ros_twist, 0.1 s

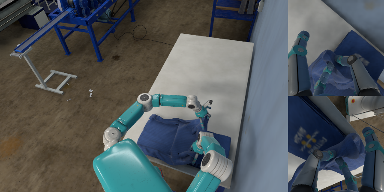R 436 -2 207, 0 21 -98, -53 83 18, 1, tips 0 -9 122, 75 0 122, 0 6 119, -75 0 122. L 660 138 210, 44 -28 -85, 36 -81 46, 2, tips 0 5 121, 76 0 122, 0 -10 120, -85 0 118. Base. Camera -72 -417 1425, 31 60 -74, 82 -56 -11

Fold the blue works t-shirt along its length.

right_twist: {linear: {x: 0.000, y: 0.032, z: -0.005}, angular: {x: 0.00, y: 0.00, z: 0.10}}
right_gripper: {position: 0.000}
right_thumb: {thumb_x: 0.000, thumb_y: 0.000, thumb_z: 0.000}
right_index: {index_x: 0.000, index_y: 0.000, index_z: 0.000}
right_middle: {middle_x: 0.000, middle_y: 0.000, middle_z: 0.000}
right_ring: {ring_x: 0.000, ring_y: 0.000, ring_z: 0.000}
left_twist: {linear: {x: -0.011, y: 0.061, z: 0.005}, angular: {x: 0.00, y: 0.00, z: 0.12}}
left_gripper: {position: 0.000}
left_thumb: {thumb_x: 0.000, thumb_y: 0.000, thumb_z: 0.000}
left_index: {index_x: 0.000, index_y: 0.000, index_z: 0.000}
left_middle: {middle_x: 0.000, middle_y: 0.000, middle_z: 0.000}
left_ring: {ring_x: 0.000, ring_y: 0.000, ring_z: 0.000}
cmd_vel: {linear: {x: -0.010, y: 0.006}, angular: {z: -0.13}}
